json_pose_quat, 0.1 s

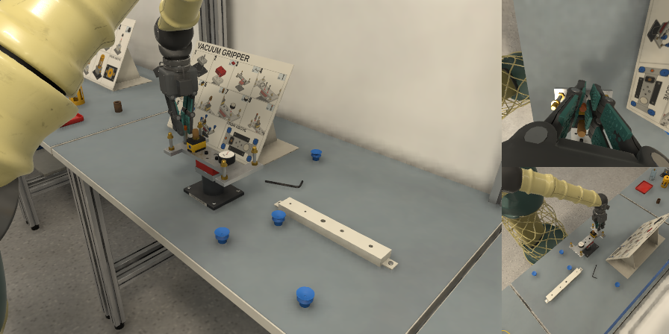R 708 -3 150, 0 0 -100, 87 -50 0, 11. Camera -61 -647 576, 76 44 -48, 50 -87 -1
{"arm": {"position": [0.708, -0.003, 0.150], "rotation": [0.000, 0.866, 0.499, 0.000], "gripper": 0.011}}

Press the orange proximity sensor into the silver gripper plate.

{"arm": {"position": [0.708, -0.002, 0.146], "gripper": 0.000}}
